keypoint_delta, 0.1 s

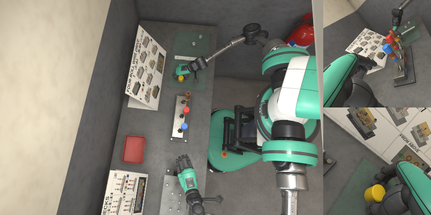R 63 1259 577, 0 100 0, -99 0 13, 32, tips 16 22 124, 24 68 125, 6 69 125, -10 43 56, -22 42 51. L 75 1074 19, -9 91 40, 20 41 -89, 96, tips 15 12 123, 21 -106 124, 4 -106 125, -13 -107 122, -28 -104 102. Base. Camera 1281, -5 96 29, 100 5 0

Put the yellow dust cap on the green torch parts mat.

R500500500518499498482499503t500491500i500511500m500510500r500497505l500498503 L500500500 B500500500
